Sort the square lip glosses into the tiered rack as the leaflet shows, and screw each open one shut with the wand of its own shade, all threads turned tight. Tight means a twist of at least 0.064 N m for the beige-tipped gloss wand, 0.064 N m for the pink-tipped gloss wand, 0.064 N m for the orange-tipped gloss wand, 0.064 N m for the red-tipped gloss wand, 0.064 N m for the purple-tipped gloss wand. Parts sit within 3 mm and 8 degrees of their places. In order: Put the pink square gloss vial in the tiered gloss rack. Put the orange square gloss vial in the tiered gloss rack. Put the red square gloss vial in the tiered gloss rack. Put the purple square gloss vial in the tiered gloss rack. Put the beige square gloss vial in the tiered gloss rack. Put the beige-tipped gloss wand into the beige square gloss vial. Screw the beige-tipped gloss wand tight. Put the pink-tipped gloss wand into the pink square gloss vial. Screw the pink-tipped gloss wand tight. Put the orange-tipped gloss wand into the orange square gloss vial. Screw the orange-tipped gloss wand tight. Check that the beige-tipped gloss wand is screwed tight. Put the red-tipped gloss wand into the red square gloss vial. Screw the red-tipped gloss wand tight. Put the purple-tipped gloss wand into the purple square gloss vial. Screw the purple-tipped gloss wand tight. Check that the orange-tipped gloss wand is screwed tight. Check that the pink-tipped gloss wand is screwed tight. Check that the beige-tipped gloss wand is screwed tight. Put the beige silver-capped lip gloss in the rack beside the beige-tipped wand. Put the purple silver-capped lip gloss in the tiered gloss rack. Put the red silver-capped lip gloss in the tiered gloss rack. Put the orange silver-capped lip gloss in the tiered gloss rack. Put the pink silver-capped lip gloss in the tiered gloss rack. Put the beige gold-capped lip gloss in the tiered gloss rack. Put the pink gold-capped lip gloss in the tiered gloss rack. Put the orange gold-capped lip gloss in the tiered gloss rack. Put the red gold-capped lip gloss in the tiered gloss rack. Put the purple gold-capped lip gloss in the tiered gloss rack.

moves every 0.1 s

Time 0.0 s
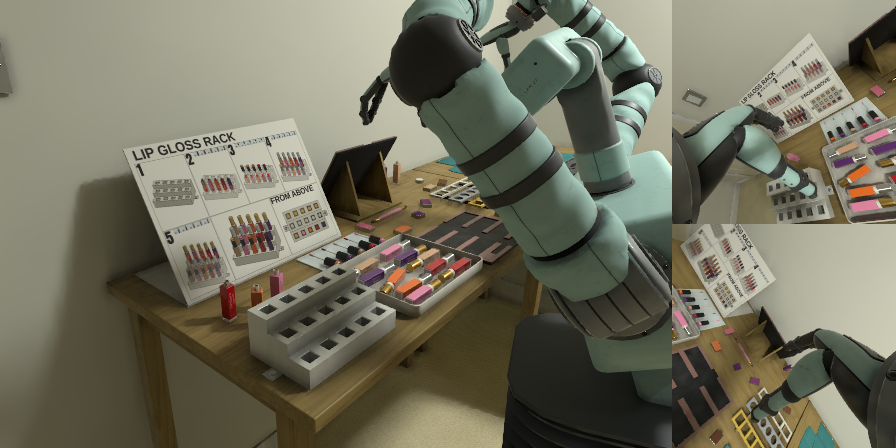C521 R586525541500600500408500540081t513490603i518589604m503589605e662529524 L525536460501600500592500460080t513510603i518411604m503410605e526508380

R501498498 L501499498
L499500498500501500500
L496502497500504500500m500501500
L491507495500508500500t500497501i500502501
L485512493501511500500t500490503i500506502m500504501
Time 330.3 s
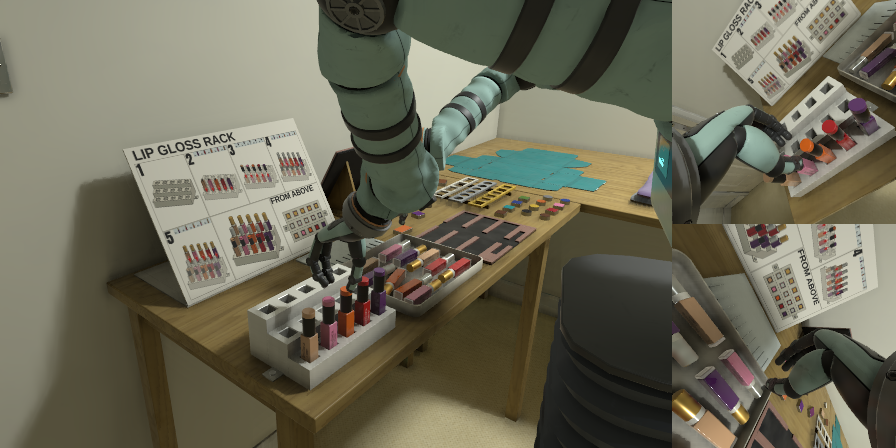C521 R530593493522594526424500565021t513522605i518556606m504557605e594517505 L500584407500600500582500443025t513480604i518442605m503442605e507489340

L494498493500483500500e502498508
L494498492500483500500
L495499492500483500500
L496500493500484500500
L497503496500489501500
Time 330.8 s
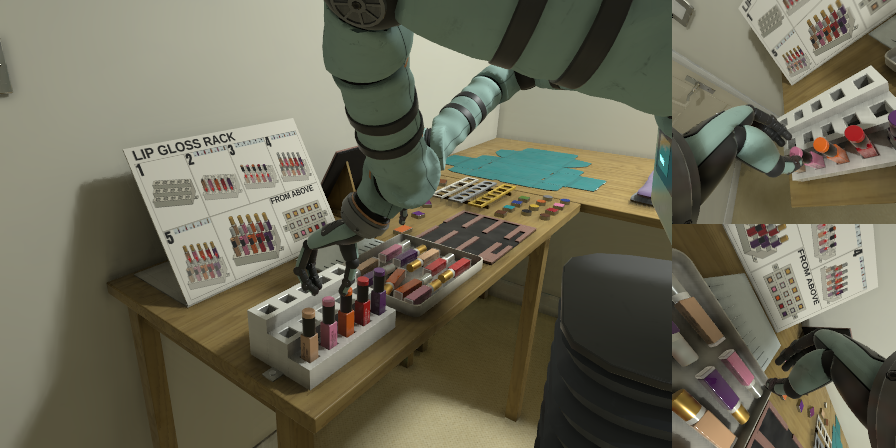C521 R530593493522594526424500565021t513522605i518556606m504557605e594517505 L497584404501600501596500471025t513480604i518442605m503442605e508488344

L499508498499494501500
L500510499500497500500
L501509499500498500500
L501507498
L501504498500499500500
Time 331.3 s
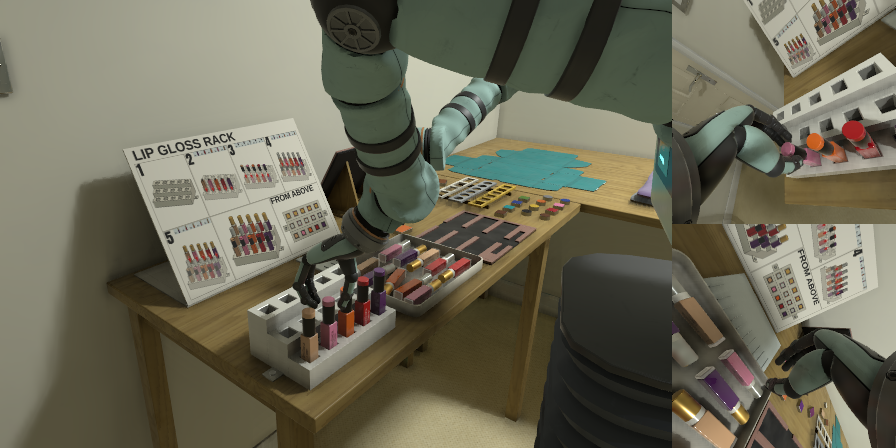C521 R530593493522594526424500565021t513522605i518556606m504557605e594517505 L497590403501600500597499476025t513480604i518442605m503442605e507492347

L501501499
Le498505498
hold
L500499499t499498500i500502500m500502500
Lt499496500i500505500m500504500
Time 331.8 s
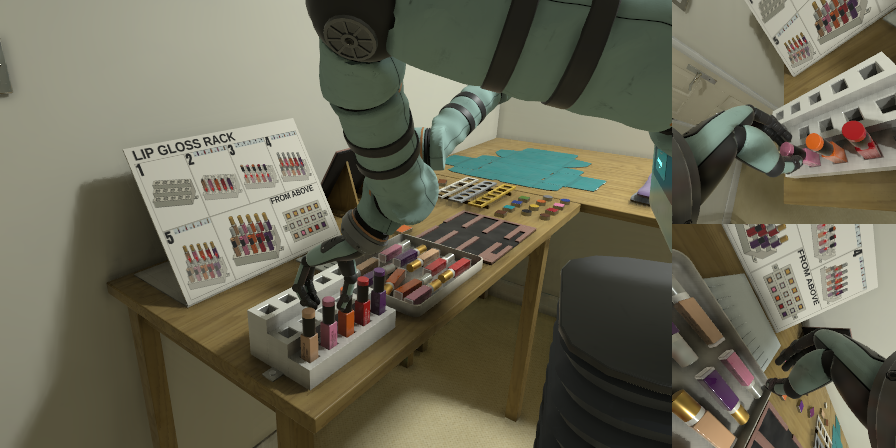C521 R530593493522594526424500564021t513522605i518556606m504557605e594517506 L496590404501600500597499477023t513479604i518443605m503443605e507493346

Lm500504500
Lt500497500i500505500m500504500
Lt500497500i500505500m500504500
Lt500497500i500505500m500504500
Lt500497500i500505500m500504500
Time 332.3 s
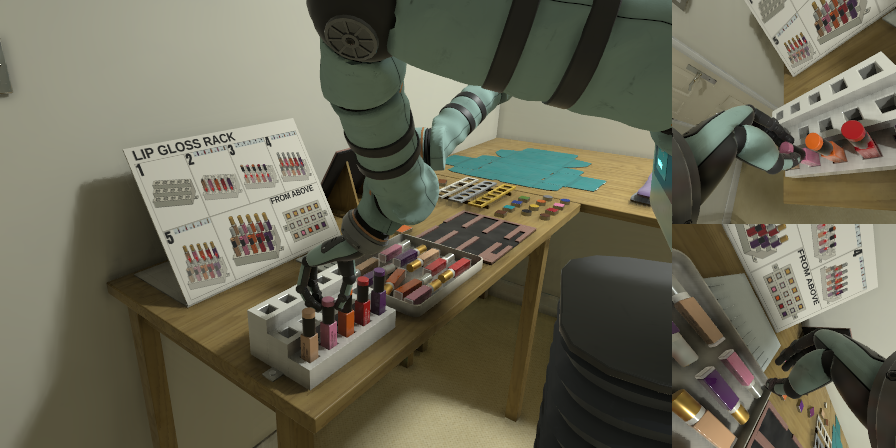C521 R530593493522594526424500565021t513522605i518556606m504557605e594517506 L497590404501600500597499477013t513475604i518450606m503449605e507493346

Lt500502500i500500499m500505500
Lt501495498i500504498m500501499
Lt502483495i499510496m501503498
Lt502479493i499512496m501503498
Lt501482494m500505498
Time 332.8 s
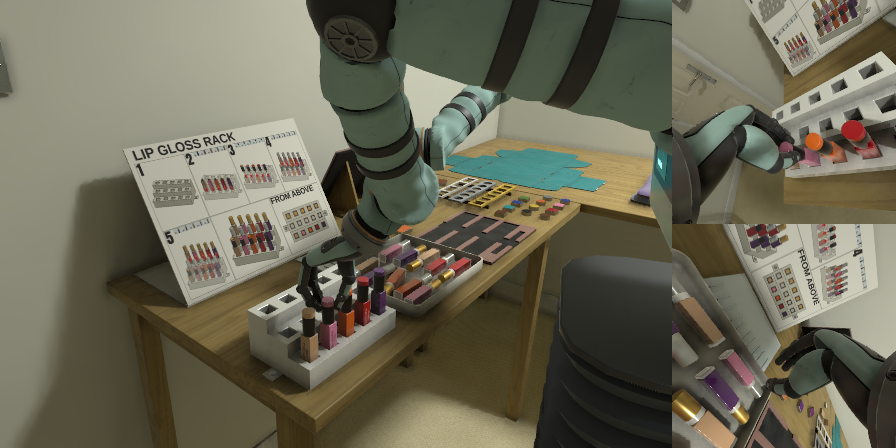C521 R530593493522594526424500564021t513522605i518556606m504557605e594517506 L497590404501600500597499477010t513473604i518451605m504449605e507493346

L501499499500502500500t501483494i499512495m500506497
L501499499500514500500m500507497
L501498498500526500500t502482493i500513495
L501498498501530500500t502479492i500514494m501507497e496501476
L501498498501531500500t502477490i499515493m501508496
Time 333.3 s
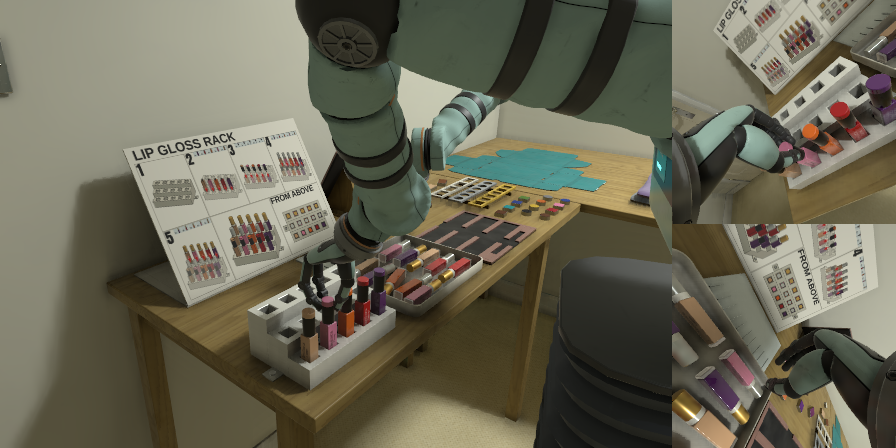C521 R530593493522594526424500565021t513522605i518556606m504557605e594518506 L497590404500600500581500442008t515472604i519453605m503450605e505494339

L501498498500532500500t500477490i498515493
L500498498500530500500
L501498498501519500500t498479491i500515494m501509496e501497493
Lt499482492m500509497
Lm500509497
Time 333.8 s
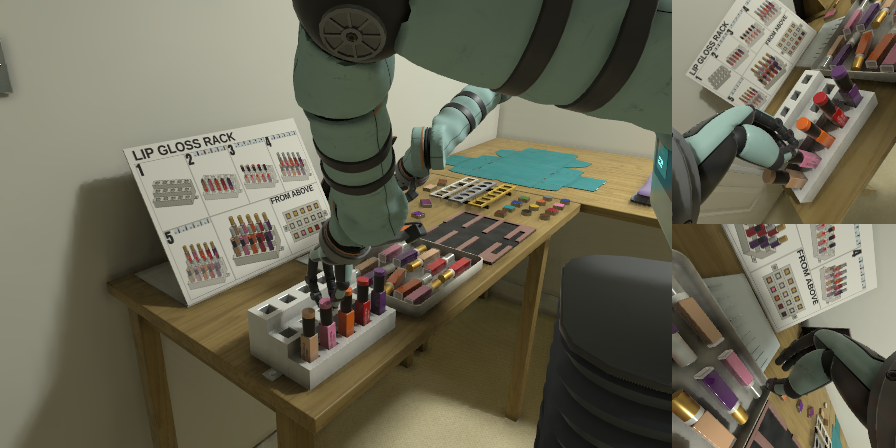C521 R530593493522594526424500565021t513522605i518556606m504557605e594517506 L498590404500600500556500417000t517465602i522459603m503451605e505493332

Lt499481491m500510496
L499499498
Li494510495
hold
Li494511495m501509497
Lt499483492
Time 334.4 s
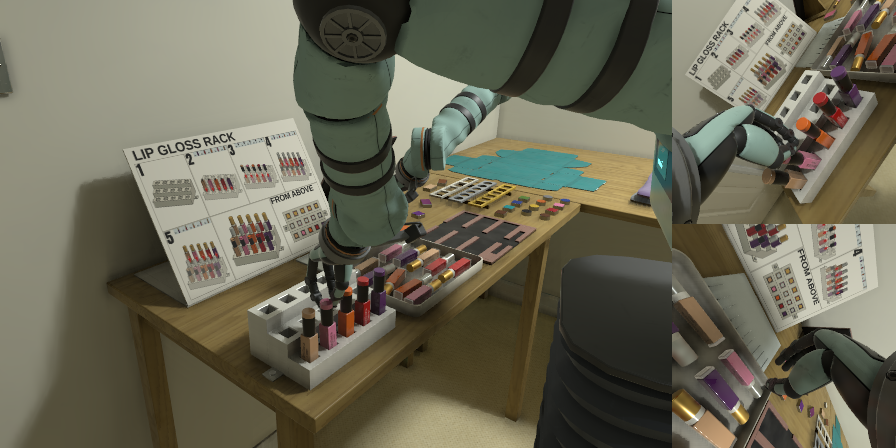C521 R530593493522594526424500565021t513522605i518556606m504557605e594517506 L498590404500600500556500417000t516463602i521458604m502453604e505493332

Li495514493
Li499516492
Lt499489495i500511495m501504497
Lt497503500i500497499m501496499
Lt496514502i500487500m500490500
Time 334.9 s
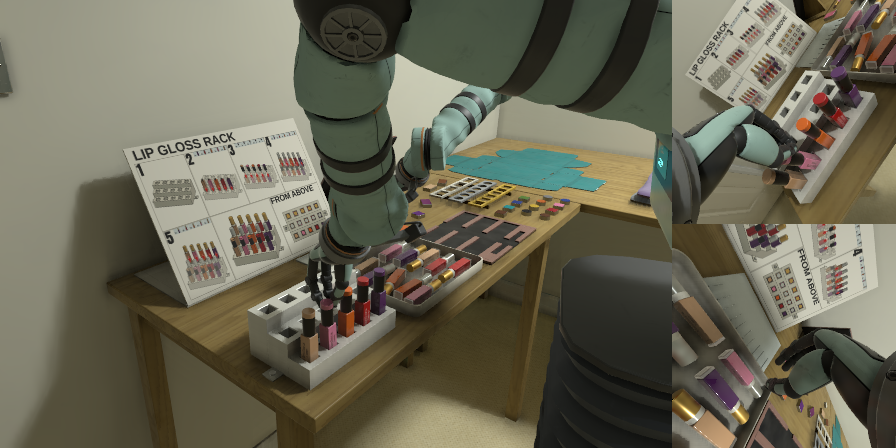C521 R530593493522594526424500565021t513522605i518556606m504557605e594517506 L498590404500600500556500417000t516463602i517455605m503453604e505493332

Lt496516503i501487501m500489501
Lt495517503m500491501
Lt495515502m501496501
Lt495510500
Lt499502500i500499500
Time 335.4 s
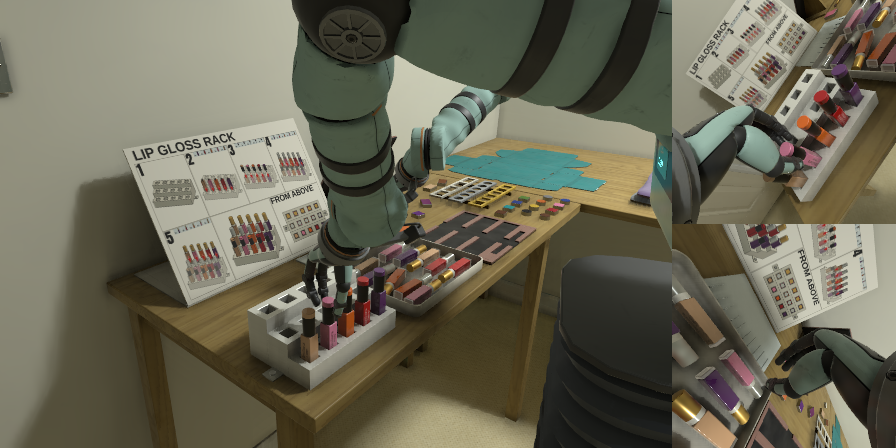C521 R530593493522594526424500564021t513522605i518556606m504557605e594517506 L497590403500600500557500418028t512483605i518443606m504442605e505493332

Lt501497500
hold
Lt501497500
hold
hold
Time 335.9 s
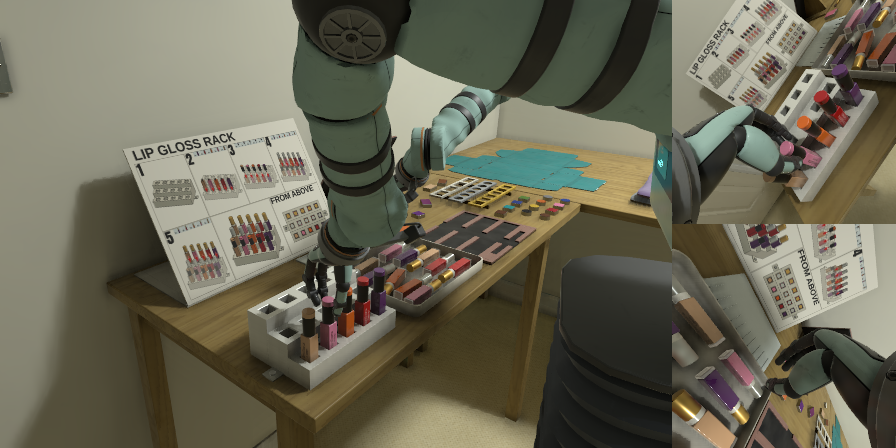C521 R530593493522594526424500565021t513522605i518556606m504557605e594517506 L497590403500600500557500418025t512480605i518442606m504442606e505493332

hold
L500499500499484500500
L500499500499467500500
L501499500500462500500e501504524
L501499500500464500500
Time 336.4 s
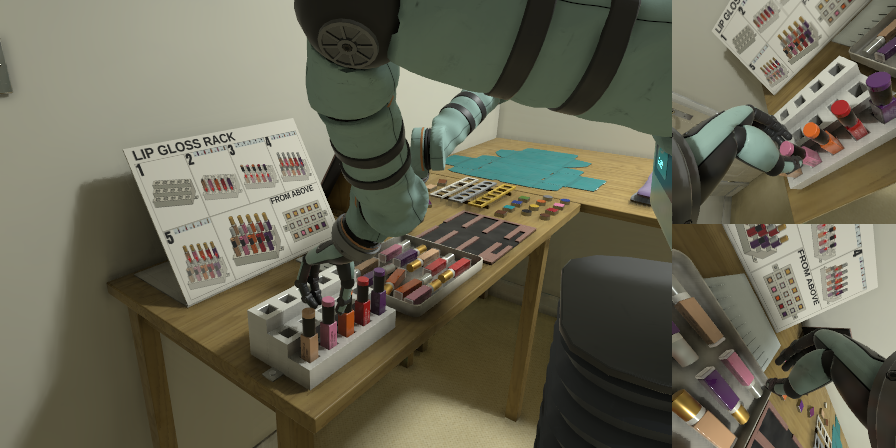C521 R530593493522594526424500565021t513522605i518556606m504557605e594517506 L497590403501600500587499451025t512480605i518442606m504442606e505494338

L501499499499478500500
L501499499499492501500
L501498499
hold
hold
Lt500496500i500504500m500503500
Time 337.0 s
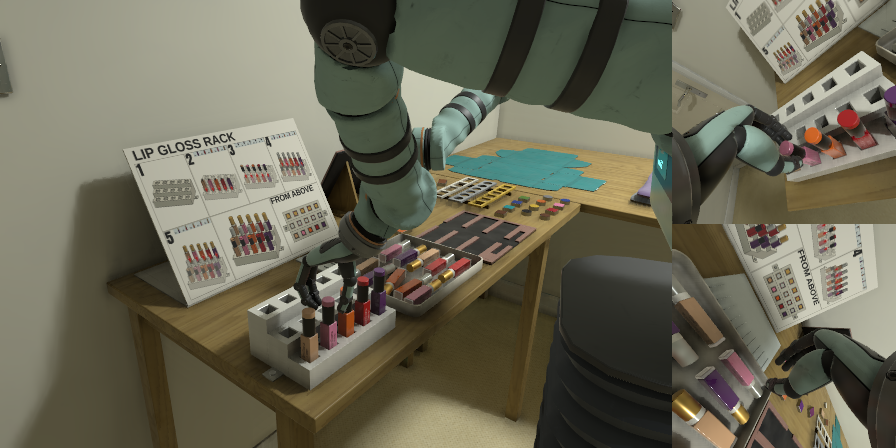C521 R530593493522594526424500564021t513522605i518556606m504557605e594517506 L497590403501600499593499464025t512480605i518442606m504442606e506494343

Lt500494500i500506500m500506500
Li500506500
Lt500495500i500506500m500506500
Lt500495500i500506500m500506500
Lt500499500i500502500m500506500
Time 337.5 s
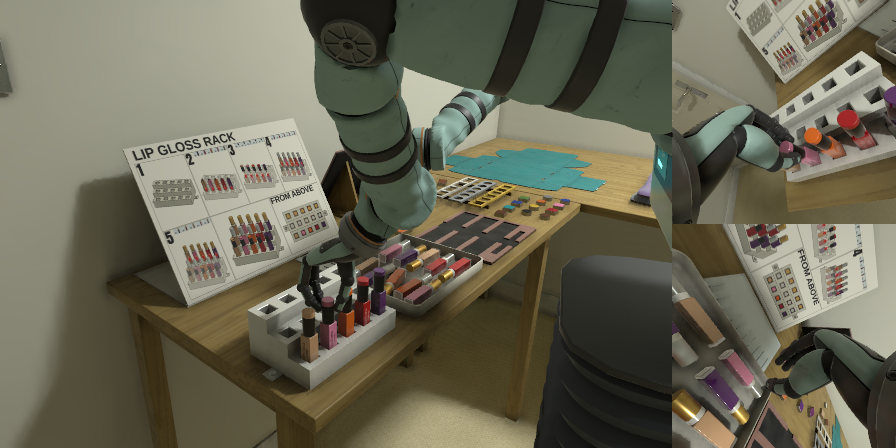C521 R530593493522594526424500565021t513522605i518556606m504557605e594517506 L497590403501600499593499463013t513475605i518449606m504449606e506494343

Lt501489496i500507497m500503498
Lt502478491i499513494m500505496
L501499499500502500500t503474490i499514494m500506496
L501499499500511500500t502477490i499514494m500508496
L501499499501519499500t502480493i499513495m500508497
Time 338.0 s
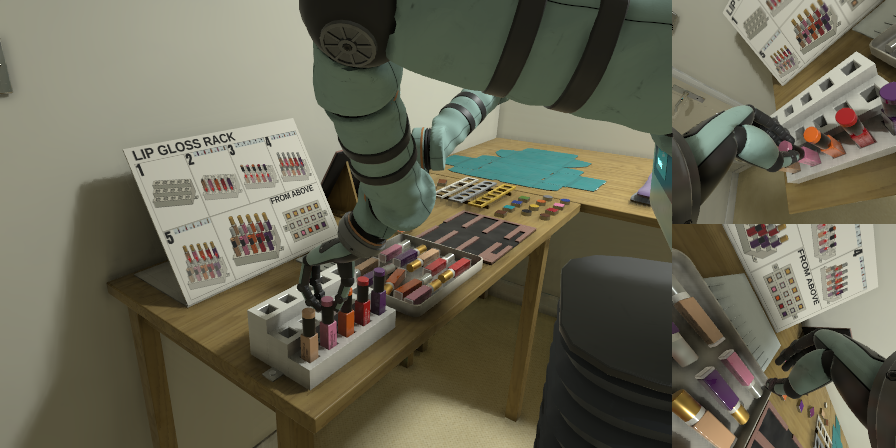C521 R530593493522594526424500564021t513522605i518556606m504557605e594517506 L497590403500600499590499457009t513472604i518451605m503449605e506494341

L501498498501523499500t502482493i499512495
L501498498500524500500t501479492i498514495e499498485
L501499499500524500500t501476490i498516493m501508496
L501499499500522499500t501474488i498517492m501508496
L501499499501514499500t500475489i499518492
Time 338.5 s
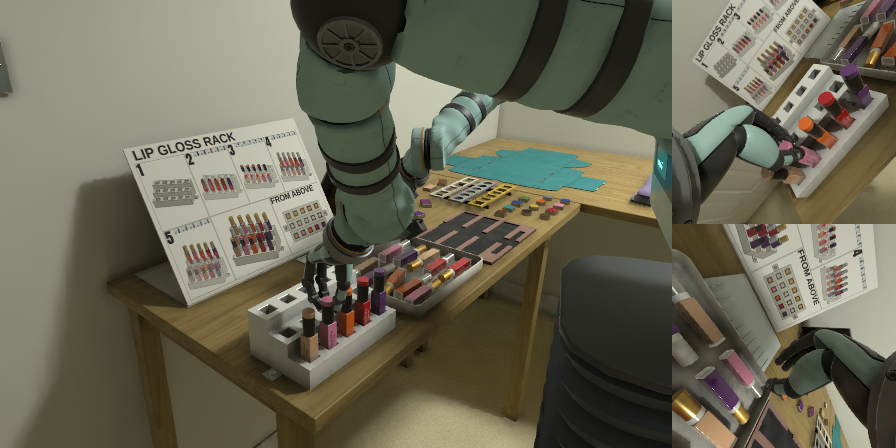C521 R530593493522594526424500565021t513522605i518556606m504557605e594517506 L497590403501600499563498422009t516471604i516450605m503451605e505494333

L500499499501505500500t498475489
Li503519492
L501498499t496478490i504517493m501507497
Lt495483493i503513495m501505498
Li500511496m501506497
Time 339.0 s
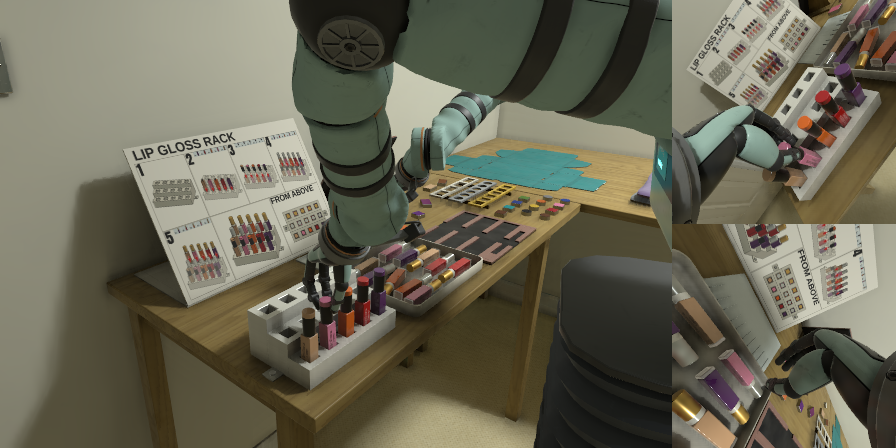C521 R530593493522594526424500565021t513522605i518556606m504557605e594517506 L497590403501600499559499419006t514470604i519455604m503448606e505494332

L501499499i498505498m501509496
Lt498482492i499508497m501511495
Lt499479491i499510496m501512494
Lt499477490i499511495m501513494
Lt499478490
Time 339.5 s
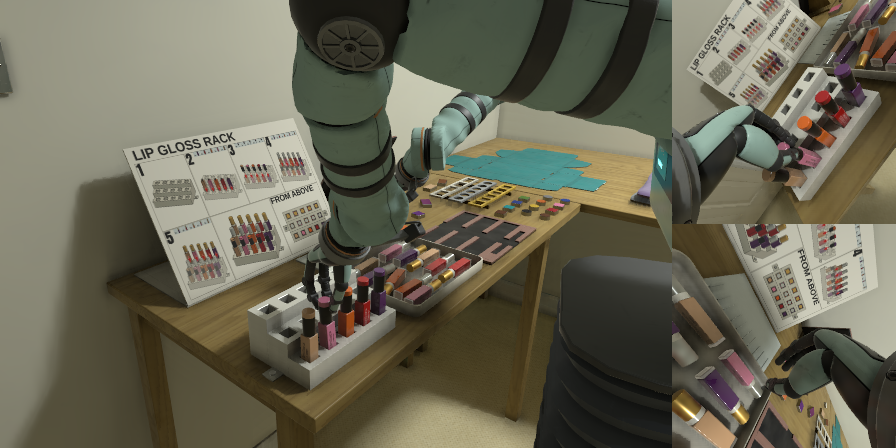C521 R530593493522594526424500565021t513522605i518556606m504557605e594517506 L497590403501600499559499420005t513470604i518455604m502448606e505494332

Lt497485494i499506497m502511495
Li499505498
Lt497484494
Lt498489496i500504498m500508497
Lt499497499i500501499m500502499
Lt500501500i500499500m500499500
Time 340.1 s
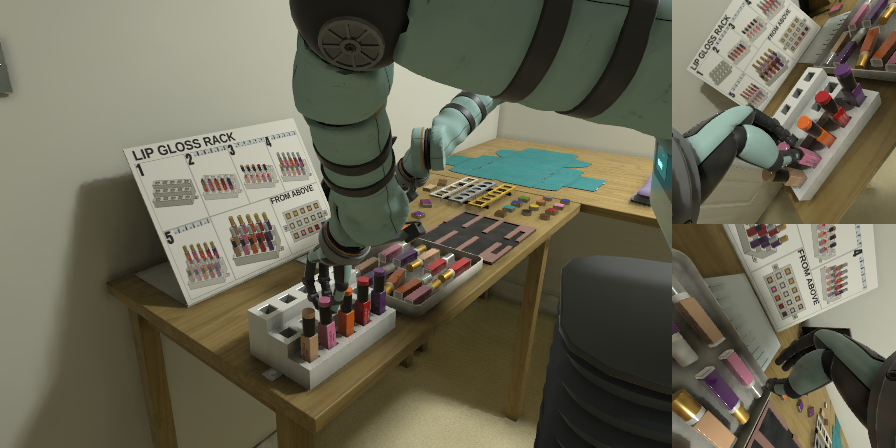C521 R530593493522594526424500565021t513522605i518556606m504557605e594517506 L497590403501600499559499420007t513471604i518454604m503447606e505494332

Lt500501500i500499500m500499500
Lt500502500i500498500m500498500
Lt500502500i500497500m500498500
Lt500507500i500491501m500494499
Li500491501m500496499
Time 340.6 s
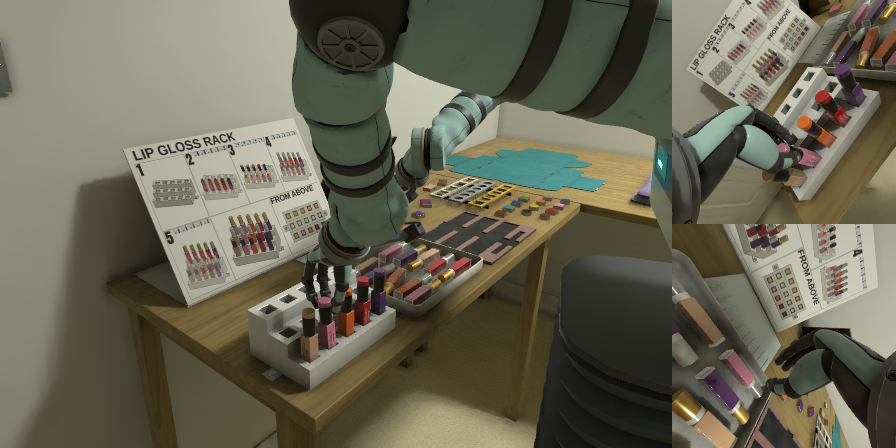C521 R530593493522594526424500564021t513522605i518556606m504557605e594517506 L497590403501600499559499419015t513475604i518450604m503443606e505494332

Lm500498499
Lt499502500i500496500
Lm501501500
hold
hold
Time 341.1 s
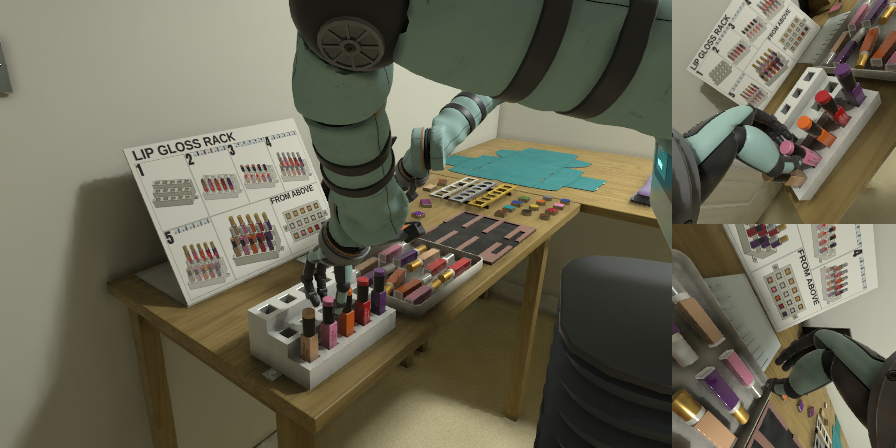C521 R530593493522594526424500565021t513522605i518556606m504557605e594517506 L497590403501600499559499419025t513479604i518442605m503442605e505494332

L501499500500483500500e500501511
L501499500500467500500
L500498500500462501500
L501498500500464501500e503501528
L502499500500478501500
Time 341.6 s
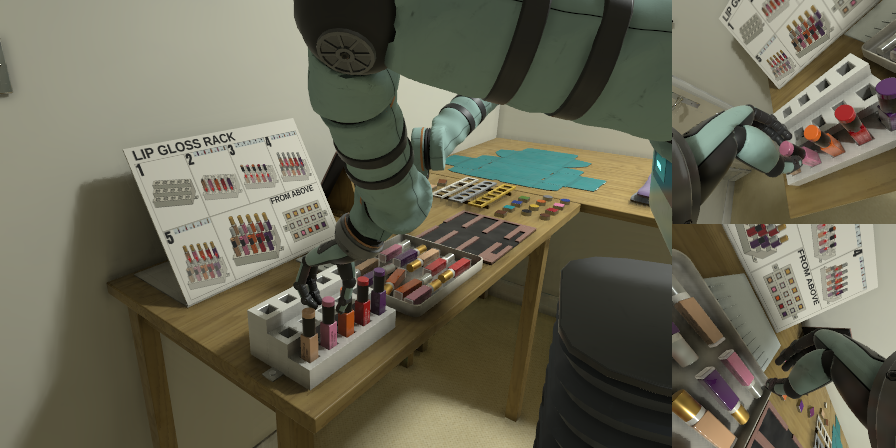C521 R530593493522594526424500565021t513522605i518556606m504557605e594518506 L497591403501600500592499460025t512479604i518442605m504442605e505495341

L501498500
hold
hold
Lt500498500i499501500m500502500
L501499499500499500500t500496500i499503500m500504500
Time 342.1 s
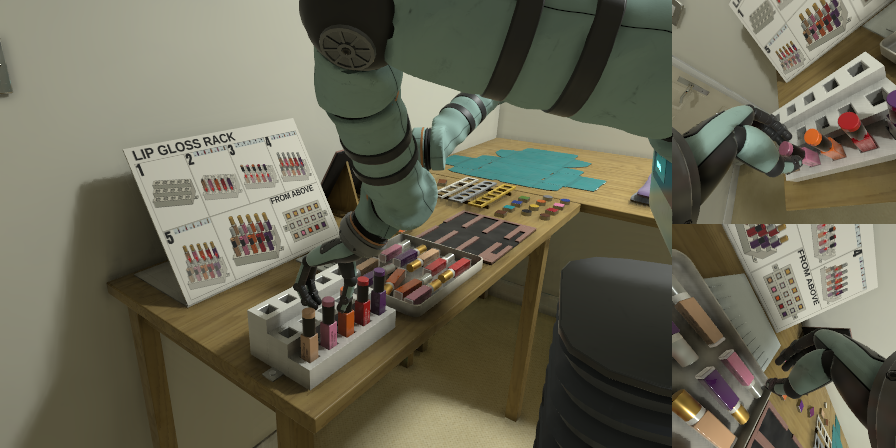C521 R530593493522594526424500565021t513522605i518556606m504557605e594518506 L497590403500600500594500466024t512479604i518442605m504442605e506495343

Lt500496500m500504500
Lt500496500i500503500m500504500
Lt500497500i500503500m500504500
Lt500497500m500504500
L501498499500502500500t500501500i500503500m499500500
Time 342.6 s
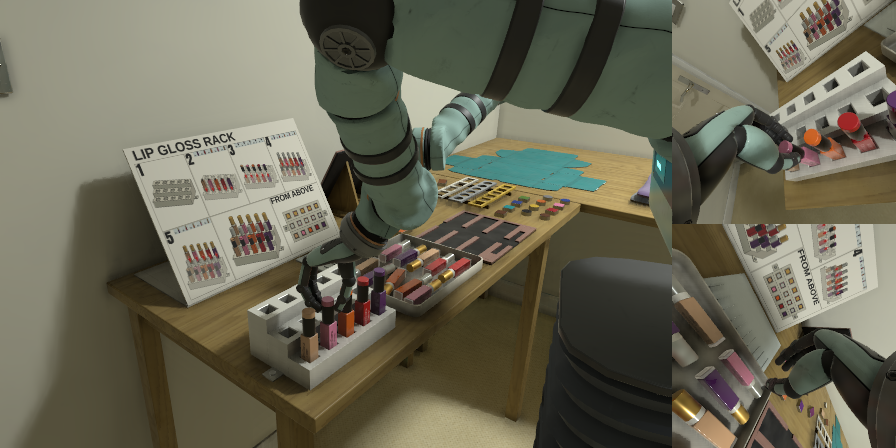C521 R530593493522594526424500565021t513522605i518556606m504557605e594518506 L497591403501600500594499467015t513475604i517447605m504448605e506495343

L501498499500511500500i500503501m500499500
L501499499500521500500i500503501
L501499499500525500500i500505500
L501499498501526500500i500507500e499499483
L501499498501526500500i500507500
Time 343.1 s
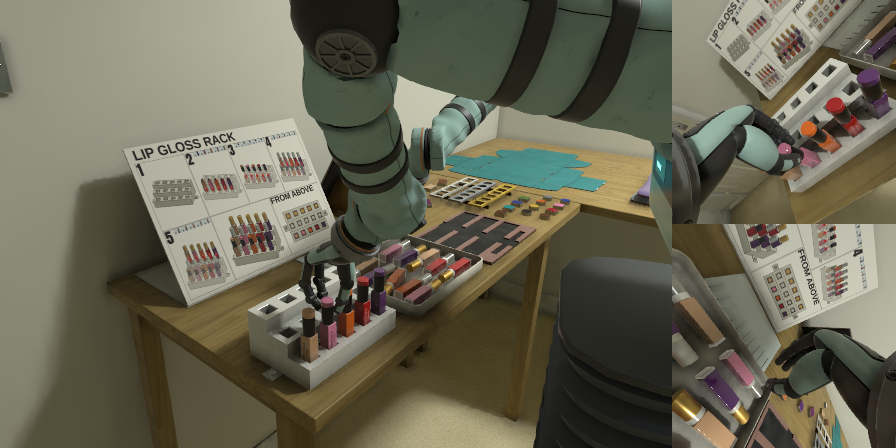C521 R530593493522594526424500564021t513522605i518556606m504557605e594517506 L497591404500600500576500435014t513476604i517452606m504447605e505495335

L501498498500524500500t500494499i500504498m500503499
L501499499500514499500t501484495i499509495m500507498
Lt503475490i499514492m500510496
L500499499500501500500t502478491i499511494
Lt500487495i500506497
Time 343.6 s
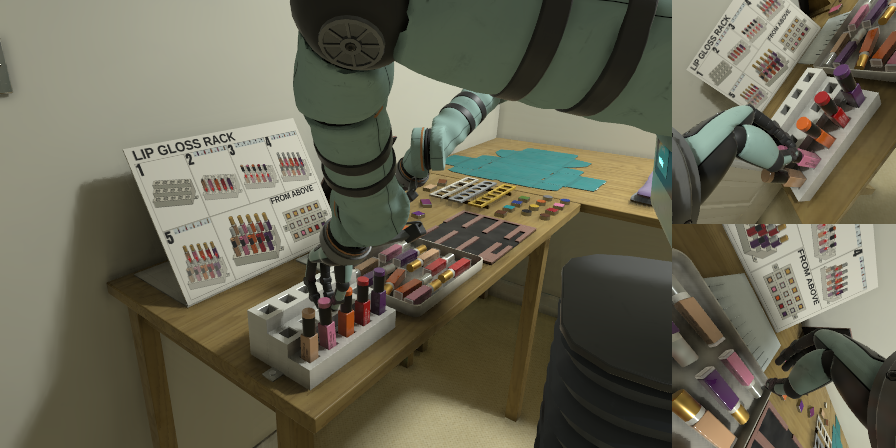C521 R530593493522594526424500565021t513522605i518556606m504557605e594517505 L497591404501600499559499419001t514468603i516460603m503449605e505494332

Lt501484493i500507496
Lt502481491i501510495
hold
Lt501480491i501511495m501510496
hold
Li500512494
Lt501483493i501510495m500509497
Lt500493498i500504499m500503499
Lt500501500i500499500m500499500
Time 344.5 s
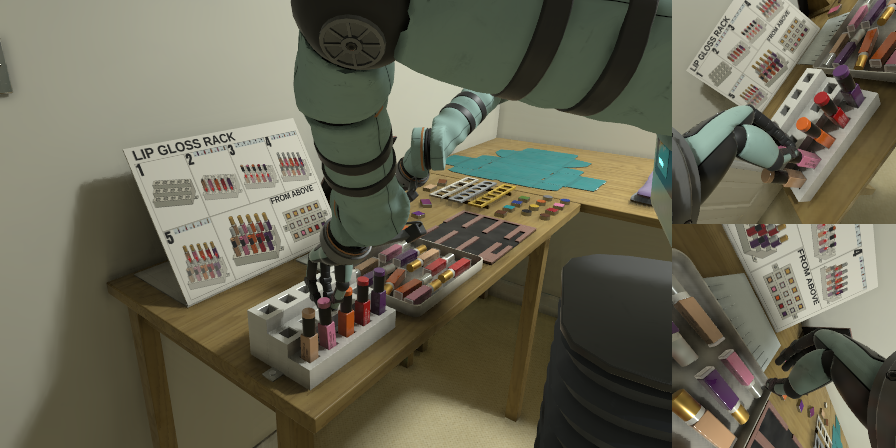C521 R530593493522594526424500565021t513522605i518556606m504557605e594517506 L497590404501600500559499419001t514468603i516460603m504449606e505494332

L500499498i500499500
Lt500501499i500498499m500498499
Lt500502500i499497500m500498500
Lt500505500i499492501m500495500
Lt499510501i500484502m500493500
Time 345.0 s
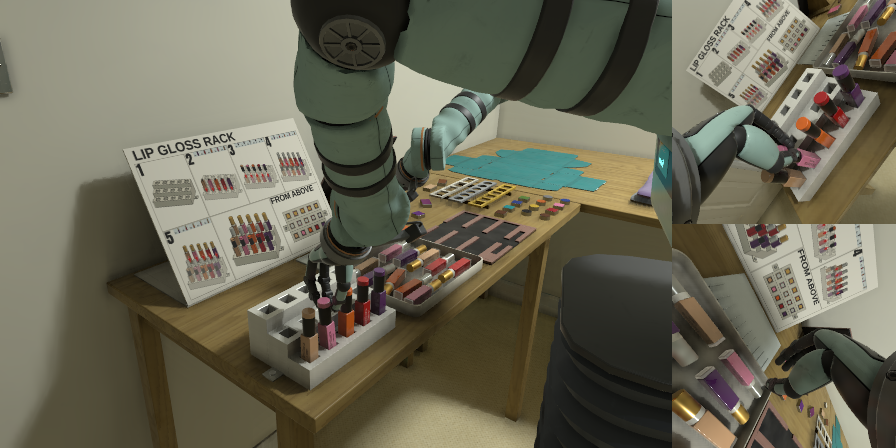C521 R530593493522594526424500564021t513522605i518556606m504557605e593517505 L498590404501600499559499419007t515471603i515457603m504445605e505494332

Lt498508502i501481502m500496500
Li502484501m500499500
Li502495501
Li501502500
hold
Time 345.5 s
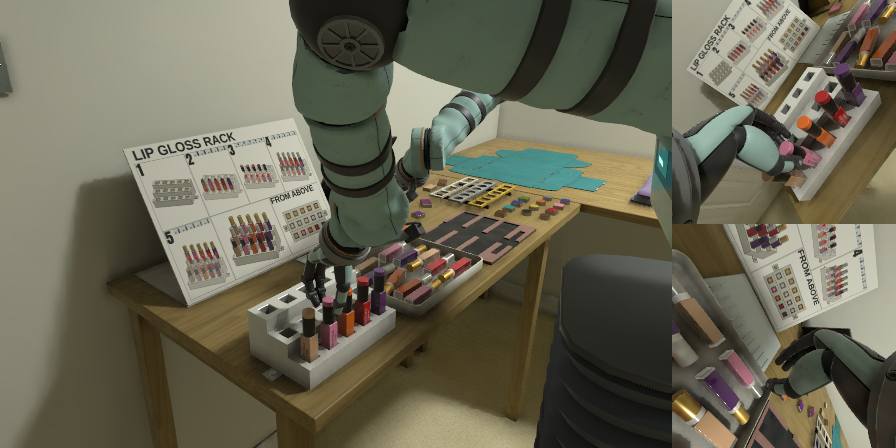C521 R530593493522594526424500564021t513522605i518556606m504557605e594517506 L497590403500600499559499419026t513479605i517439605m504441605e505494332

Li500503500
hold
L501499499500498500500
L500499499500484500500
L500498500501468500500
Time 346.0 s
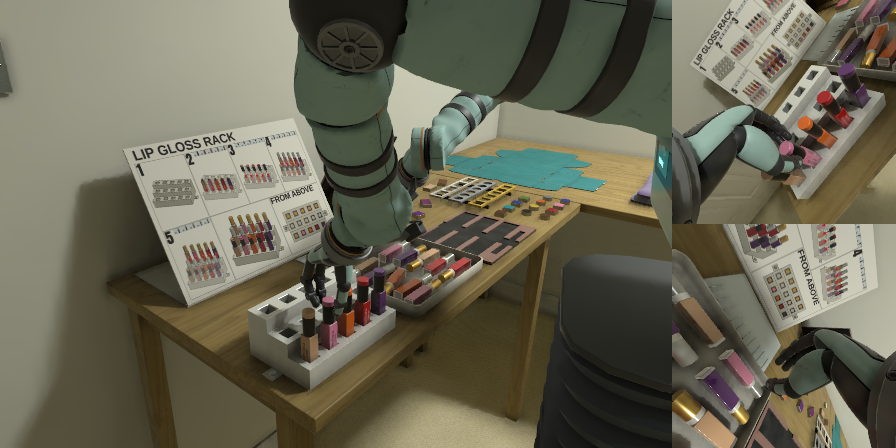C521 R530593493522594526424500565021t513522605i518556606m504557605e594517506 L497591403501600499567499426025t513479605i517442605m504442605e505494333

L500498500501461500500e501504525
L501499500500461500500
L501498500499475501500
L501497500499491501500
hold
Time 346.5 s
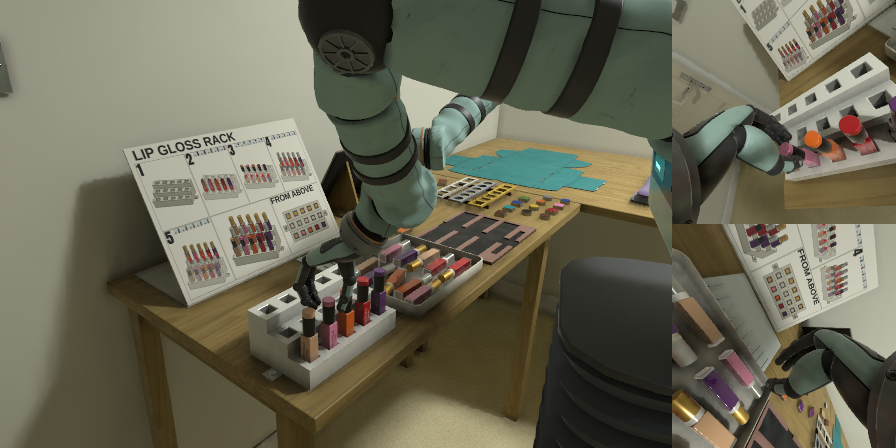C521 R530593493522594526424500565021t513522605i518556606m504557605e594517506 L497590404501600500595499470025t513479605i517442605m504442605e506495343

hold
L500499498
Lt500494500i500505500m500505500
hold
Lt500494500i500506500m500505500
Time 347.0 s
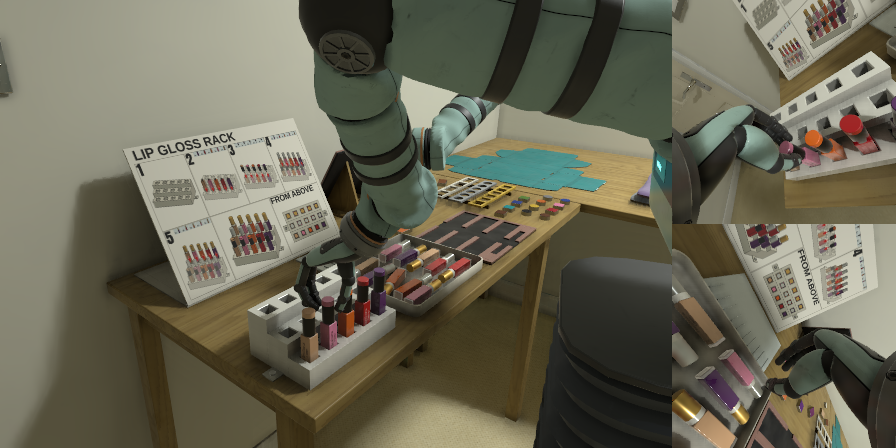C521 R530593493522594526424500565021t513522605i518556606m504557605e594518506 L497590403501600500595499470017t513475605i517445605m504445605e506495343

Lt500494500i500506500m500505500
Lt500499500i500504500m500505500
Lt500497499i500502499m500501499
Lt501487496i500507497m500503498
Lt502477491i500512495m500505497
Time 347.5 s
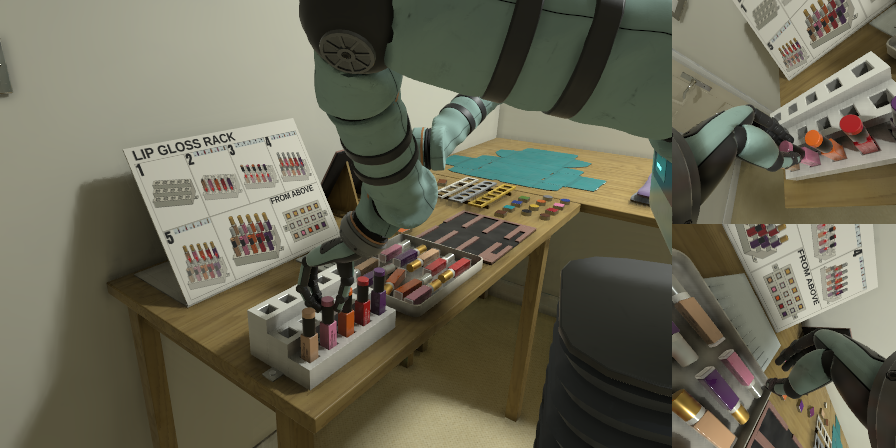C521 R530593493522594526424500565021t513522605i518556606m504557605e594518506 L497590403501600500595499470012t513473605i517449605m504448605e506495343

Lt503471487i499517493m500509496
Lt503473488
L501498499500505500500t503475489
L500498498500517500500m501510496
L500498497501526500500i500517493e497501477
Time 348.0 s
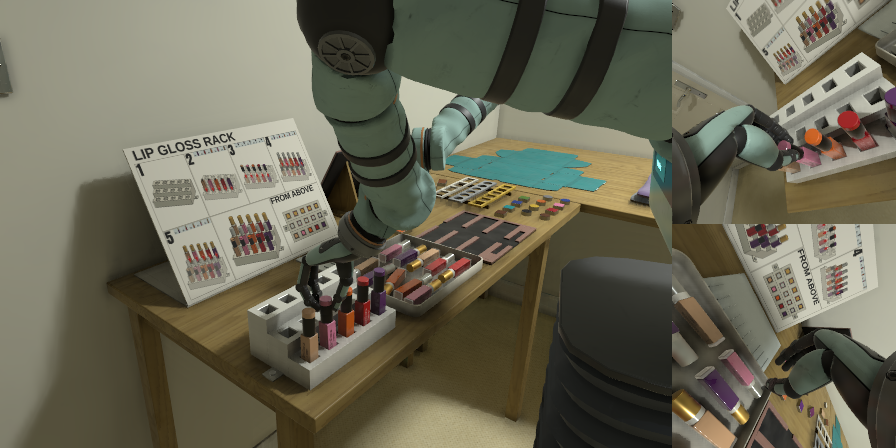C521 R530593493522594526424500564021t513522605i518556606m504557605e594517506 L496590404501600500591499459009t513471604i516450605m503448605e505495340

L500499496501528500500
L500499497500529500500
L500499498500529500500t498475489m501507497
L500499499501523500500
L500499499501512500500t493476488
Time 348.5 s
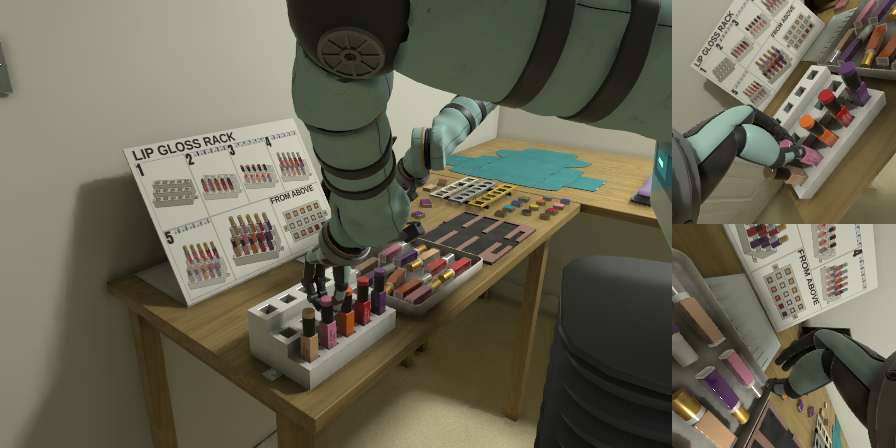C521 R530593493522594526424500564021t513522605i518556606m504557605e594517506 L497590403500600500559500419007t521470604i517449605m504451604e505495330

hold
Lt490476488i500518492
hold
hold
Lt489476489i501519492
Lt488476488
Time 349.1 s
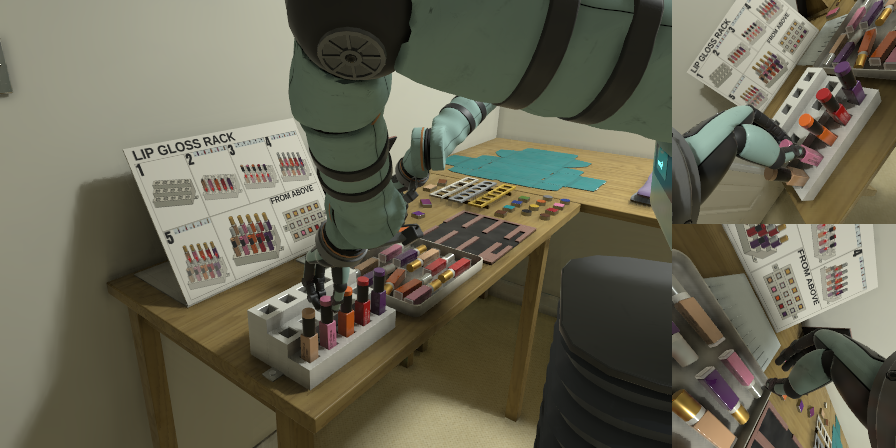C521 R530593493522594526424500565021t513522605i518556606m504557605e594517506 L496590403500600500557500418007t520470604i513449605m503451605e505495329

hold
Lt489477489i504520492
hold
Lt496487495i503511496m500506498
Lt502498499i500498500m500502499
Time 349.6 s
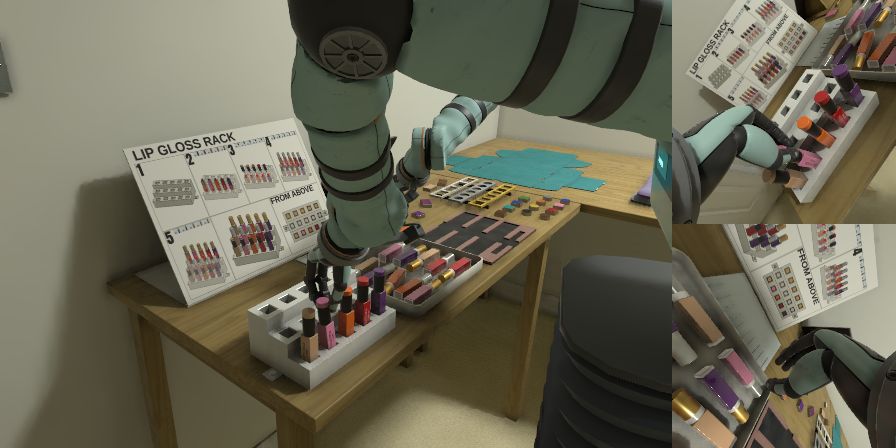C521 R531593493522594526424500565021t513522605i518556606m504557605e594517506 L497590403500600500557500418003t514468603i515455603m504448606e505495330

Lt503501500i499495501m499500500
Lt502503500i498493501m500499499
Lt501503500i498494501m500499499
Lt500503500i499496500m500498499
Lt498509501i500492501m500496500
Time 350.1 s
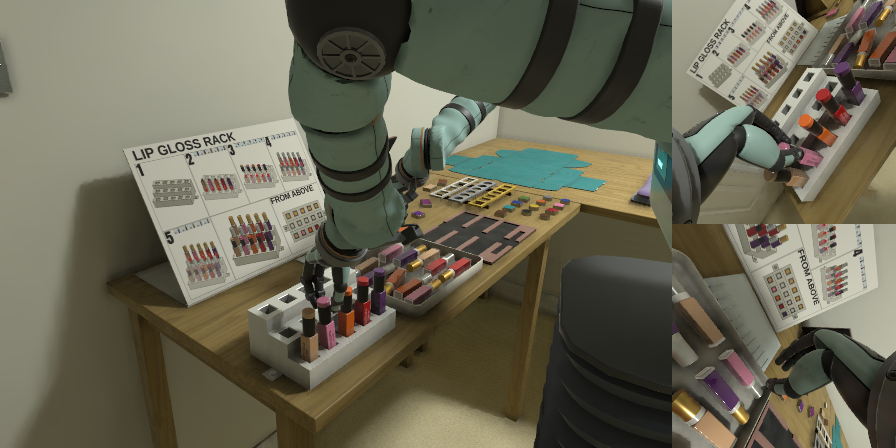C521 R530593493522594526424500564021t513522605i518556606m504557605e594517506 L496590403500600500557500418013t518472604i513448604m503445605e505495329

Lt496510501i502491501
Lt496508501i502494501
Lt497503500i503499500
Li503501500
hold
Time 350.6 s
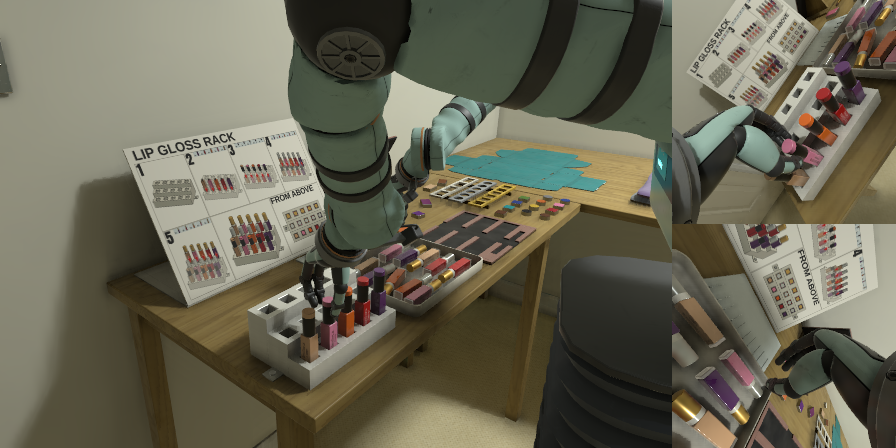C521 R530593493522594526424500564021t513522605i518556606m504557605e594517506 L496590403500600500557500418025t513480604i517442605m503442605e505495329

hold
hold
hold
L501496499e501494505
L501493499500498500500
L501488500499496500500
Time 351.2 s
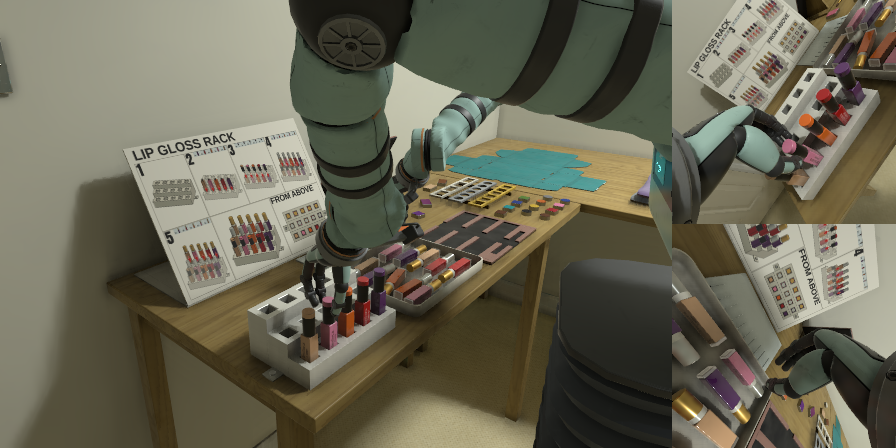C521 R530593493522594526424500565021t513522605i518556606m504557605e594518506 L496590403501600501558500418025t513480604i518442605m503442605e505493330

L500484500499495500500
L499488496500491500500
L497492494500487500500
L495495493500485500500
L494497492500483500500
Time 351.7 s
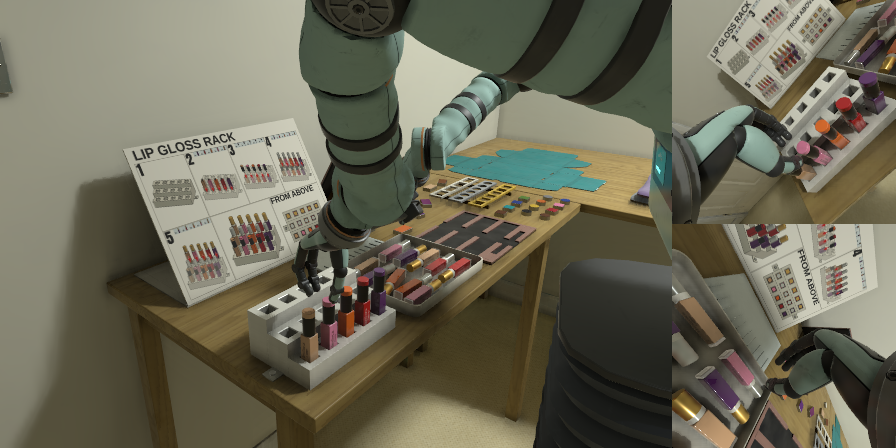C521 R530593493522594526424500565021t513522605i518556606m504557605e594518506 L495584401501600500573500431025t513480604i518442605m503442605e506489330

L494498492499482500500
L494499492499482500500
L494499492500482501500
L495499493500483501500
L497503494499487500500
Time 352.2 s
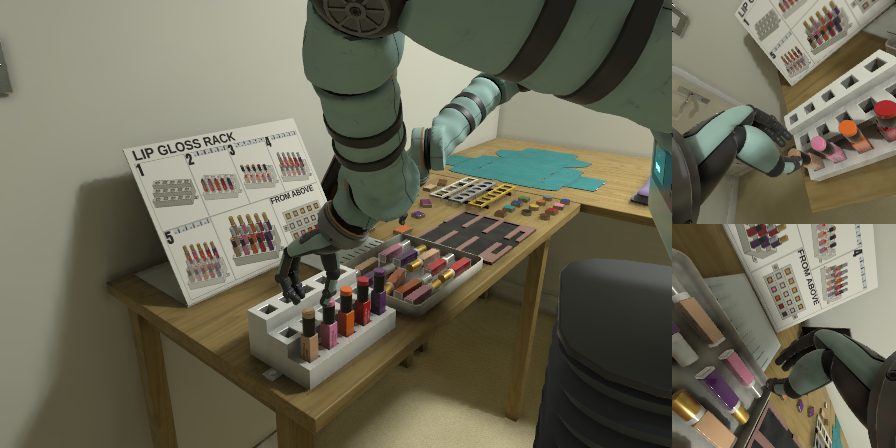C521 R530593493522594526424500565021t513522605i518556606m504557605e594518506 L491584397501600500592499460025t513480604i518442605m503442605e507489333

L498507496499492500500
L500509498500495501500
L501510499500497501500
L501508499500499500500
L500505499
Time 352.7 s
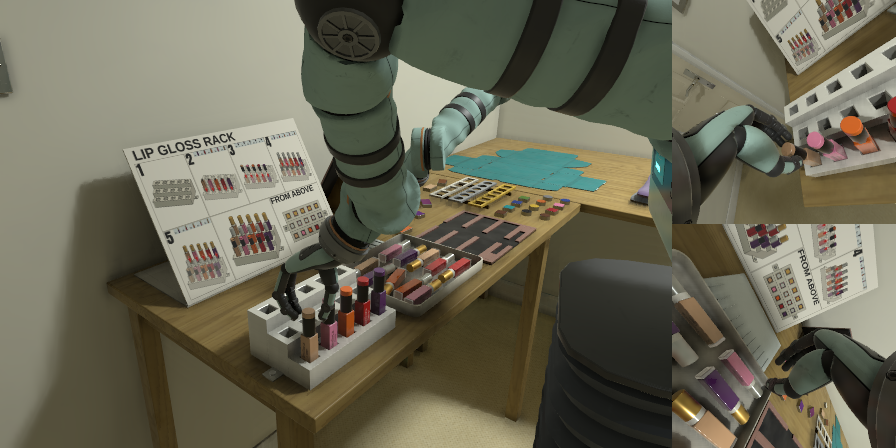C521 R530593493522594526424500564021t513522605i518556606m504557605e594518506 L490590396501600499595499469025t513480604i518442605m503442605e505493336

hold
hold
L501498499500499500500t500498500i500502500m500503500
Lt500496500i500505500m500505500
Lm500505500
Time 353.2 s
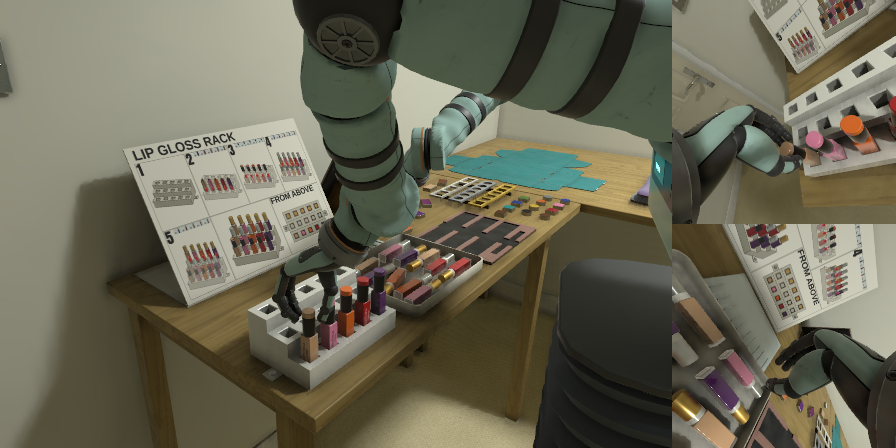C521 R530593493522594526424500565021t513522605i518556606m504557605e594518506 L490590396501600499595499470021t513478604i518444605m503445605e505493336

Lt500496500i500505500m500505500
L501499499t500497500i500505500m500505500
Lt499497500i500505500m500505500
L501499499500502500500t499501500i500505500m500500499e501499501
L501499498500513500500t500499500i500502500m500501500
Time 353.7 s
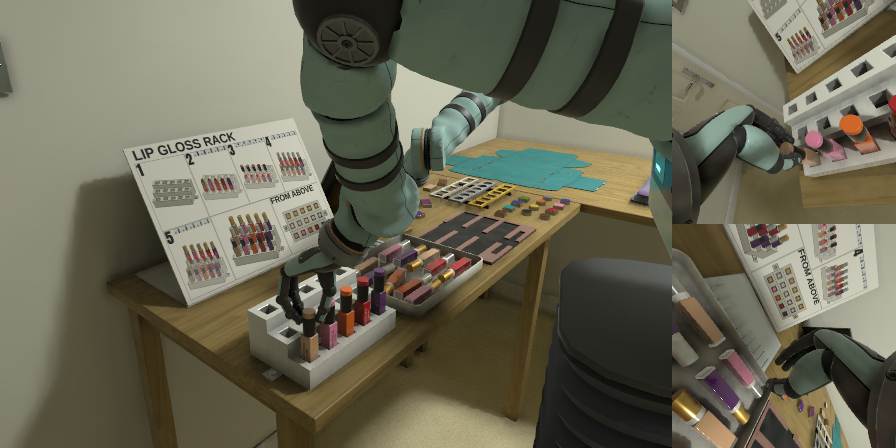C521 R530593493522594526424500565021t513522605i518556606m504557605e594517506 L490590396501600499595499469013t513476605i518450606m503450606e505493336

L501499497500523500500t501489497i500505498m500504498
L500501496501528500500t502478493i499511495m501508497
L498499498501529500500t503473489i499516493m501510496e500498482
L499499498500529499500t501475489
L500498499500527499500i499517492m500510495
